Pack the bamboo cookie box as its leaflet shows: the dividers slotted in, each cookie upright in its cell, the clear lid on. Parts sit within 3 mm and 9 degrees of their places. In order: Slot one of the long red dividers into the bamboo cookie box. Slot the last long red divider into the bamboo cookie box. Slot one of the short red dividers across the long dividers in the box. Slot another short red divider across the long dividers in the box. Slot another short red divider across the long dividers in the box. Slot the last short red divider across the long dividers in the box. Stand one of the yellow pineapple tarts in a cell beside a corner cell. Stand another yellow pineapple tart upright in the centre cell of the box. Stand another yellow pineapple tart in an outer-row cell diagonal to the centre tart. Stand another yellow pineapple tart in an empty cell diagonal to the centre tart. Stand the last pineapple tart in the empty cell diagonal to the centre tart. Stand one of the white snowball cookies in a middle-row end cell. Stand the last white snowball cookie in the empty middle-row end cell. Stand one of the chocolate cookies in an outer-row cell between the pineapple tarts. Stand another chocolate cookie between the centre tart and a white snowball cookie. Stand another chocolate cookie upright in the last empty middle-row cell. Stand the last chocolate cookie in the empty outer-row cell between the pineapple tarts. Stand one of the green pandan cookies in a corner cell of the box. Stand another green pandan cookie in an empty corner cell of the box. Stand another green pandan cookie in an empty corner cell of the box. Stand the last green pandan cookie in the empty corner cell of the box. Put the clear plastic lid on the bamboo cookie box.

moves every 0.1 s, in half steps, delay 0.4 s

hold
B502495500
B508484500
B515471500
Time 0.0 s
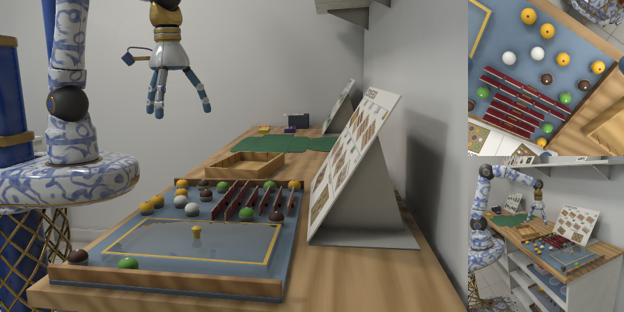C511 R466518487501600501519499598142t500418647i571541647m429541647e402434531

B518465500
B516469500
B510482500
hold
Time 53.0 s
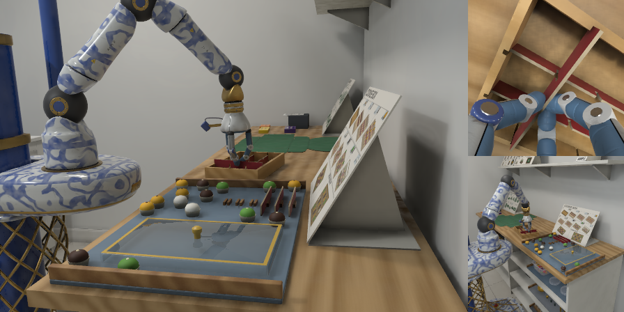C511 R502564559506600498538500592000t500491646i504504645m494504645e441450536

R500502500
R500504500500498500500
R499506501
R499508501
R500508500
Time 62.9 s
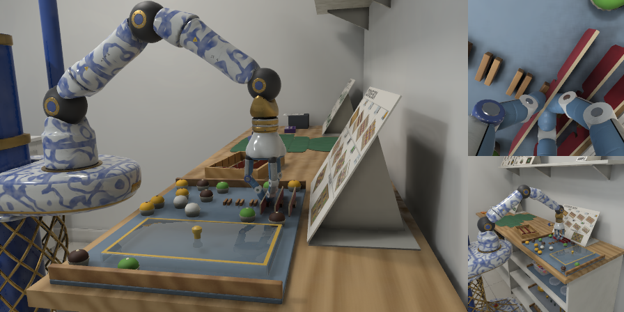C511 R520568480501600498598499478000t500492646i505505646m494505645e453467507

R500484500
R500472500
R500464503
R498456514
R497448527500498500500
R492444544500494500500
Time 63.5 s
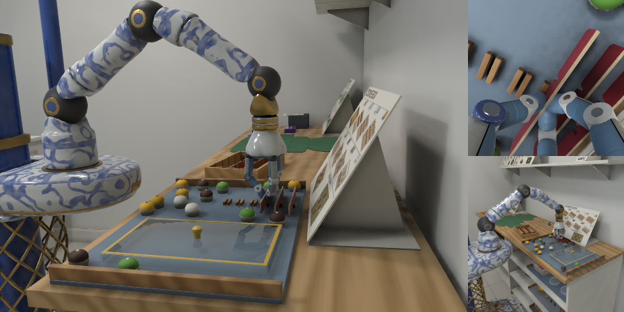C511 R520566480501600498598498478000t500492646i505505646m494505645e452465507

R489446557501488501500
R488462570501478501500
R491480573500470500500
R492492571500466500500
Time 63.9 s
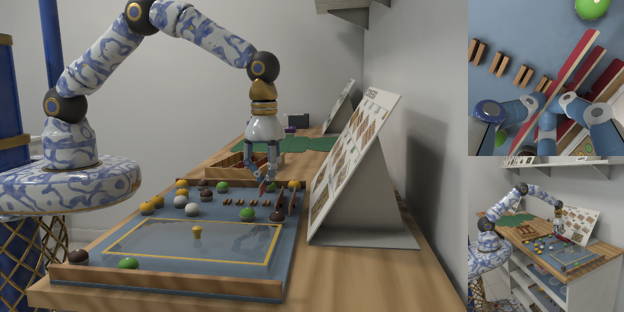C511 R519557484502600498598498479000t500492646i505505646m494505645e448459511

R489496569501464501500
R492498568501464501500
R493498567500466500500
R491498567500466500500
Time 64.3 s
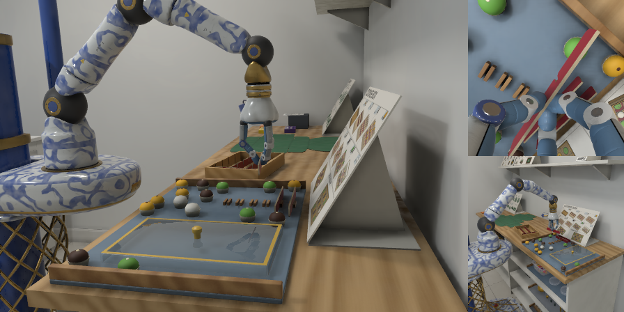C511 R517550498502600498600498496000t500492646i505505646m494505645e443453517

R491496567501464501500
R492498566501464501500
R492500566500464500500
R493500564500466500500
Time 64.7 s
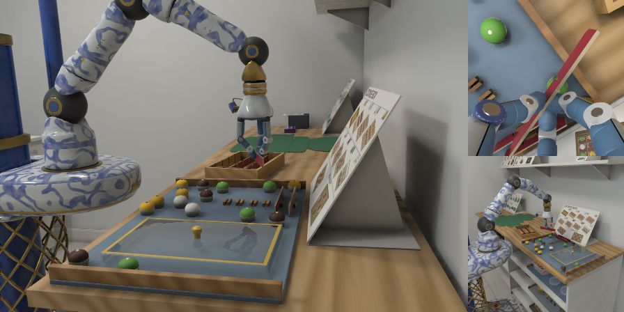C511 R515550513502600499598498522000t500492646i505505646m494505645e441450521

R492498566500466500500
R492500563501466501500
R491500564501464501500
R491500564500464500500
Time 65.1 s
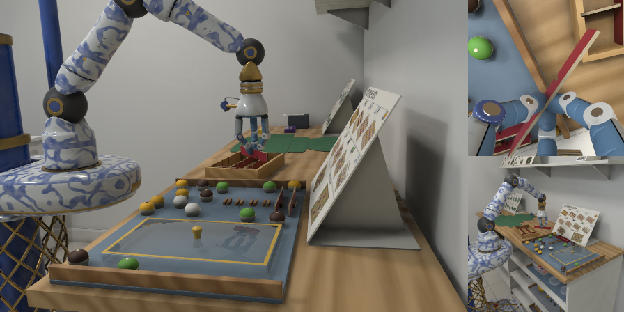C511 R513549527502600500589498546000t500492646i505505646m494505645e440449525

R492500566500464500500
R491498567500466500500
R492498566500466500500
R491498567500466500500
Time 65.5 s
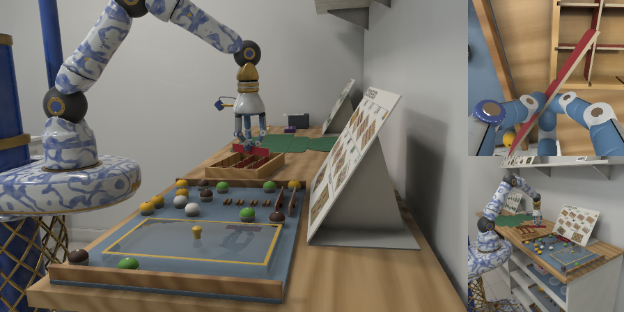C511 R511549540502600500574499568000t500492646i504505646m494505645e440449529

R493502564500468500500
R495510560500474500500
R494522554503482500500
R494528543503490500500
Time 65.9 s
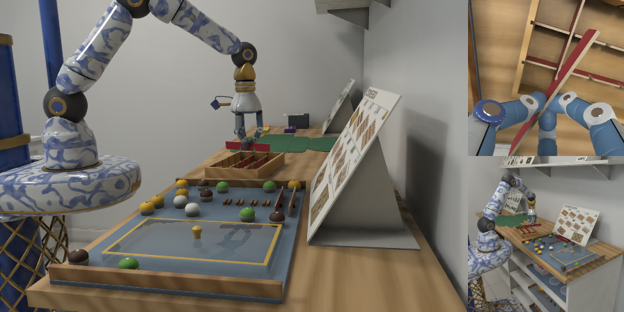C511 R509549554502600500554499584000t500492646i504505646m494505645e440449533

R494526530500496500500
R497520519
R501512511
hold
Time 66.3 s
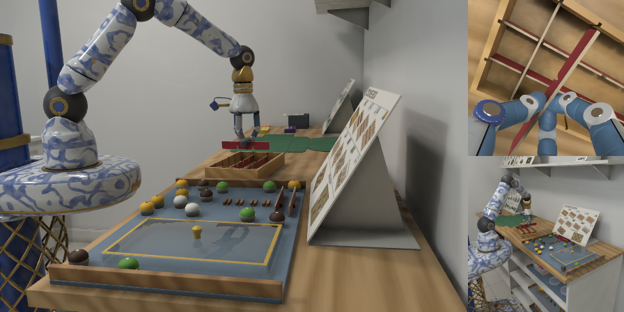C511 R508552567501600501539498592000t500492646i504505646m494505645e443451537

R500502500
hold
hold
R499502501500498500500
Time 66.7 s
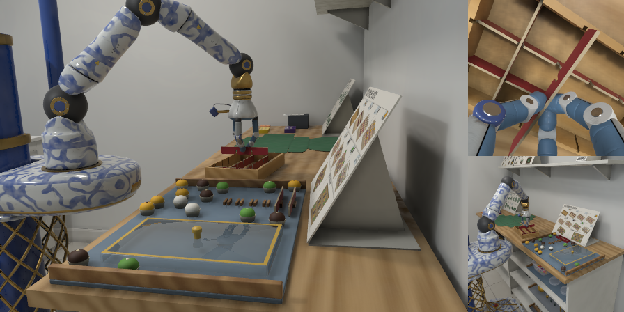C511 R507556570501600501539499592000t500492646i504505646m494505645e444453539

R499508501500498503500
R499516501499498504500
R499520501499500504500
R499516501499500501500
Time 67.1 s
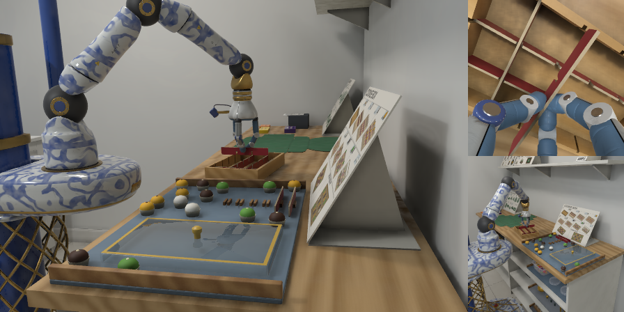C511 R507556570501600501539499592000t500492646i504505646m494505645e444453539

R499510501
hold
hold
hold
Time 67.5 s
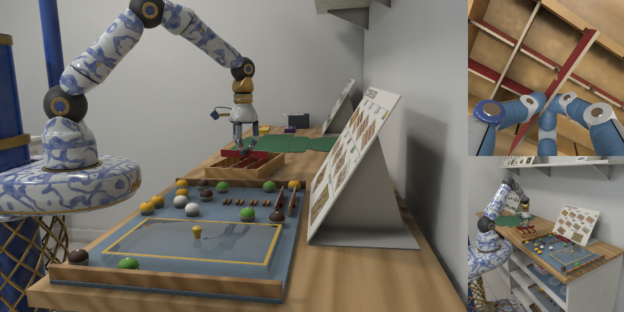C511 R507559571499600500538500593000t500492646i504505646m494505645e446455539

hold
R503500500499500501500
hold
R501502501
R500502500
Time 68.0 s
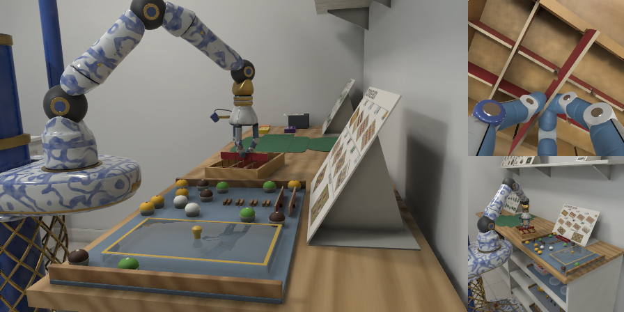C511 R507560571499600500538500593000t500492646i504505646m494505645e446455539

R499502499
R499504499
R500504500
R500506500
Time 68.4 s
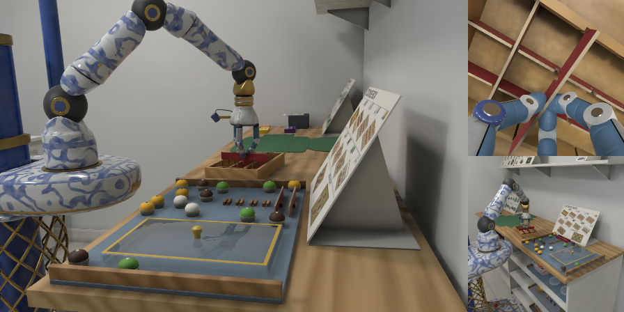C511 R507561571498600499538501593000t500492646i504505646m494505645e447456540

R500504500
R500502500
hold
hold
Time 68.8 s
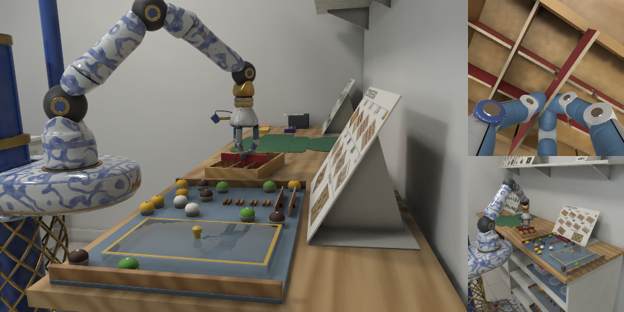C511 R507562571498600499538501593000t500492646i504505646m494505645e447456540

R500502500
R500504500
R500506500
R500506500
R500508500
R500510500
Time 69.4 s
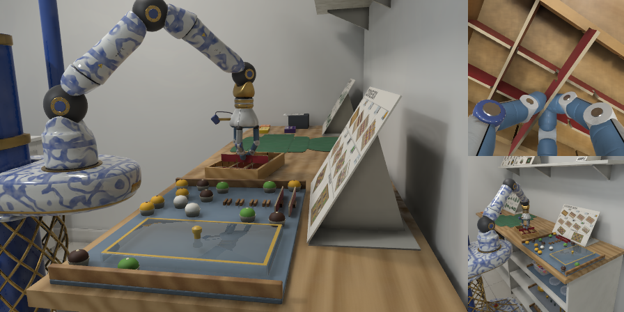C511 R507563571498600499538501593000t500492646i504505646m494505645e448457540

R499510499
R499510499
R499510499
R500510500
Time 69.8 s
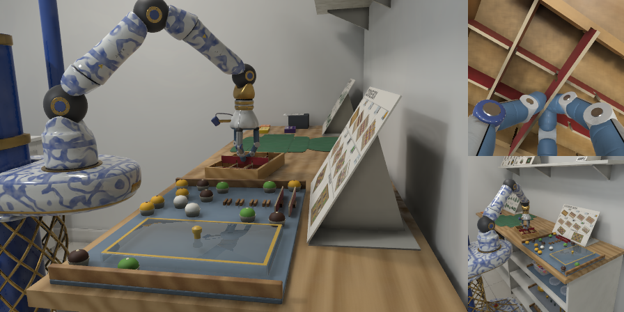C511 R507564571498600499538501593000t500492646i504505646m494505645e448457540

R500508500
R500508500
R500508500
R500506500
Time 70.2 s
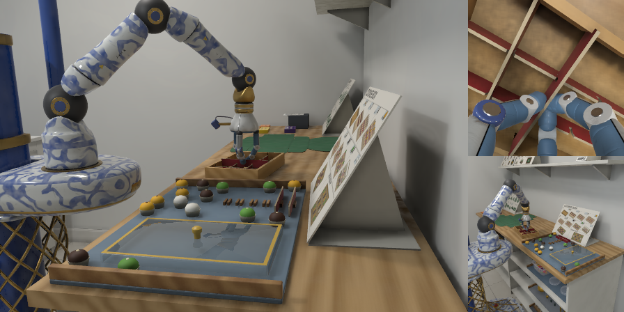C511 R507566571498600499538501593000t500492646i504505646m494505645e449458540

R500506500
R500508500
R500506500
R500504500
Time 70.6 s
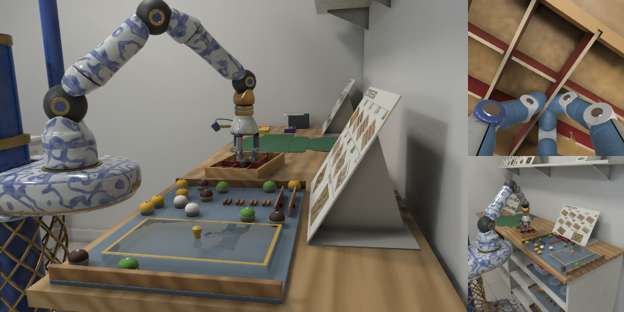C511 R507568571498600499538501593000t500492646i504505646m494505645e450459540

hold
hold
hold
Rt500514492i484489488m515490489
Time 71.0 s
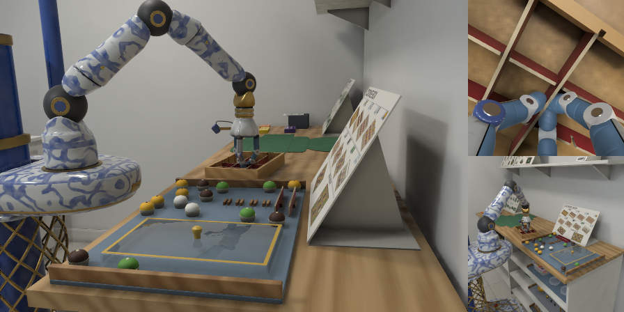C511 R507570571498600499538501593000t500492646i504505646m494505645e450460541

R500498500t500499500i499500500m501500500
Ri501500500m499500500
Rt500499500i501501500m499501500
Rt500499499i501500499m499501499
Rt500498499i502501499m498501499
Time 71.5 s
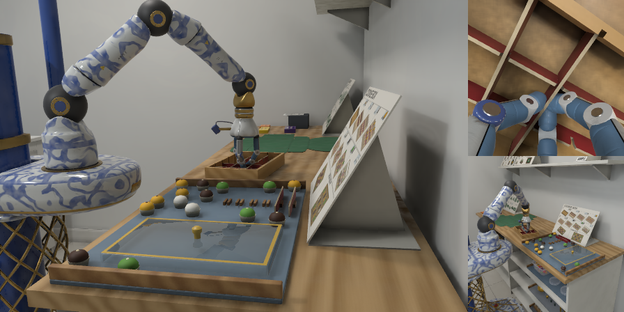C511 R507570571498600499538501593000t500492646i505505646m494505646e450460541

Rt500495500i506502500m494502500
Rt500495500m492502501
Rt500497500i507501501m491502501
Rt500499500i507501502m491502502
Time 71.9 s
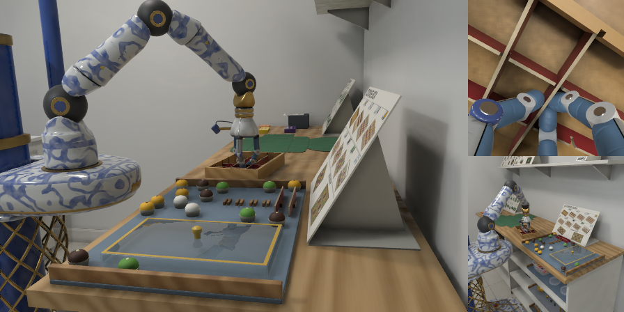C511 R507570571498600499538501593004t500489646i507507646m493507646e450460541

R500500500i508501502m491502503
R501496501i508501502m491502503
R501492501i509501503m491502504
R501488501m492502503
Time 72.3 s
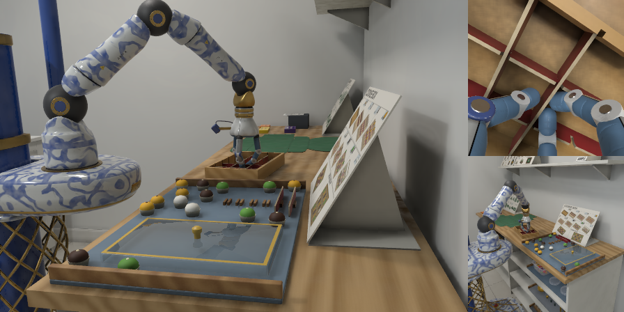C511 R507569571498600499538501593011t500484646i509507645m490508644e450459541

R501482501i506501502m493502503
R501476501
R500470500i499500500m499500501
R499470501i496500499m504499499
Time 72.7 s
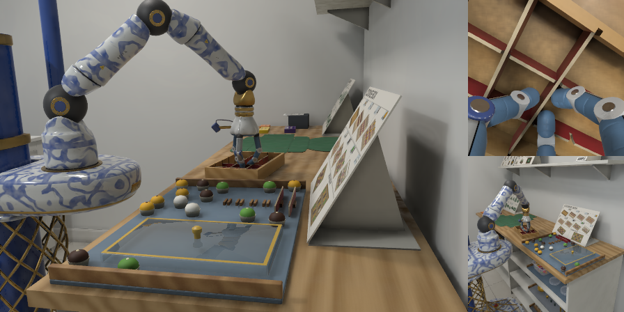C511 R507568571498600499538501593017t500484646i514508646m485509646e450459540

R499478501i495500499m506498498
R500490500m506498498
hold
R500498500
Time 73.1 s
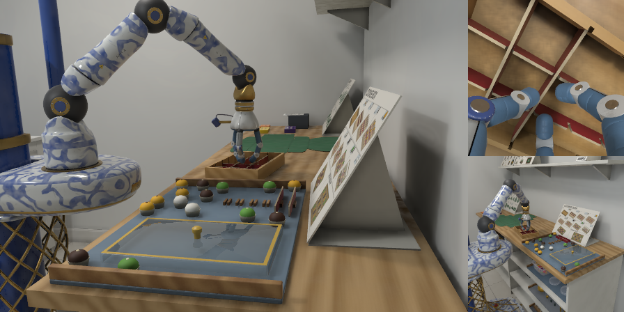C511 R508563571499600499538501593023t500484646i518508648m480510648e448456540

hold
hold
R500494494t500497500i503501500m497502500
R502486486t500493500i506503500m494504500
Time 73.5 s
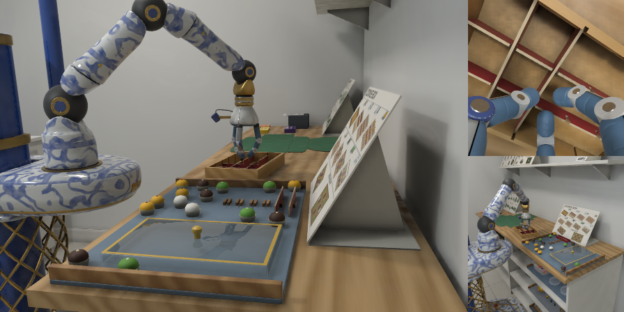C511 R507561571498600499538501593016t500484646i514508647m486508647e447456540

R506474476
R508468464500504500500
R511466446500512500500
R515468430500522500500
R517482421500530500500
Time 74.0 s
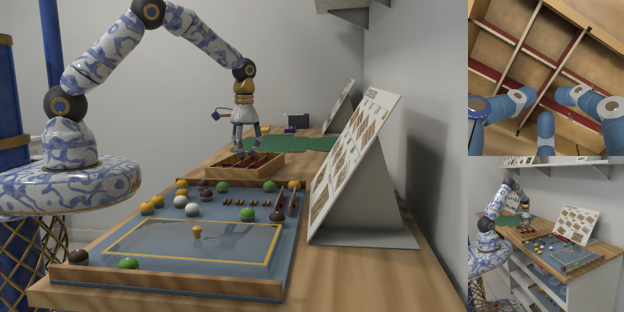C511 R508558569498600499538501593026t500478646i518510647m482511646e446455538

R517496421500534500500
R517500421500536500500
R516500420500536500500
R516500420501536499500
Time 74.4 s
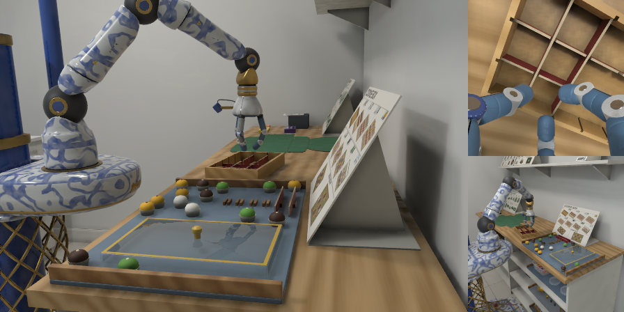C511 R511552555499600500550501586030t500477646i520511647m480512647e444452533

R516500423500536497500
R515500424499536499500
R513500426499536499500
R515502424499536499500
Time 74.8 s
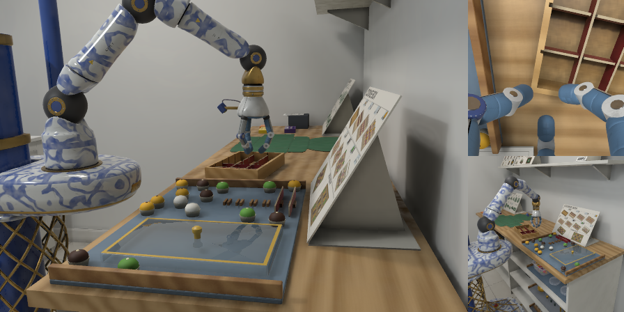C511 R515552539499600501571500570030t500477646i520511647m480512647e444453527

R516502423499536499500
R514500421500536500500
R513498423500536500500
R512500424499536499500
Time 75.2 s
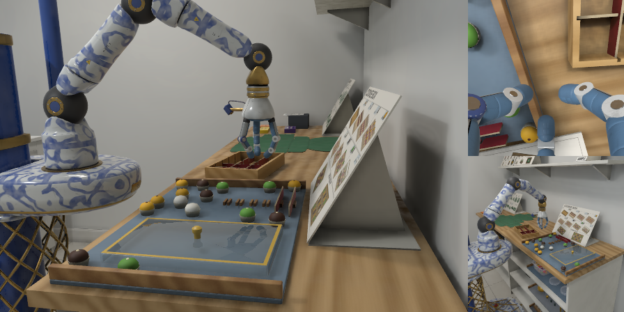C511 R518552523500600500587500549030t500477646i520511647m480512647e445454522

R515502424499536499500
R517502424499536499500
R519500423499536499500
R516500423499536499500
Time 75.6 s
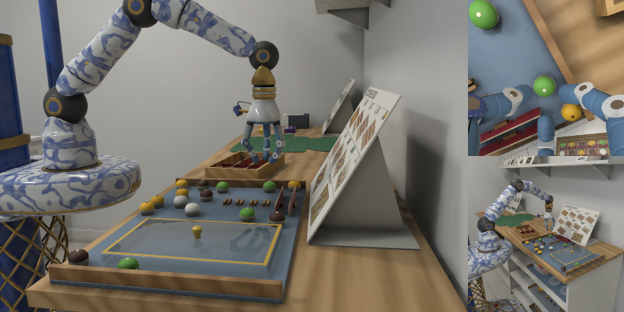C511 R521552506500600500597500524030t500477646i520511647m480512647e447457517

R515504427499536499500
R512522433499532499500
R511542446499526499500
R507550466499516499500
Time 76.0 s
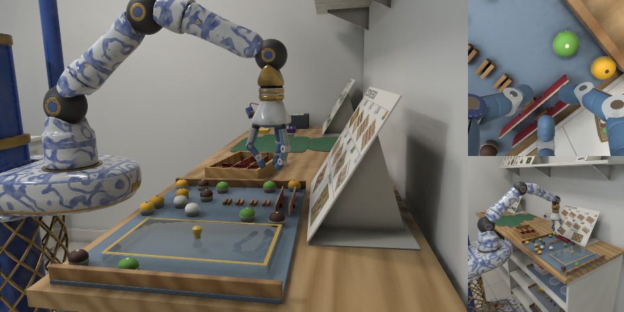C511 R525552490501600500600499498030t500477646i520511647m480512647e451463511

R503550484
R501538496
R501524499
R500512500
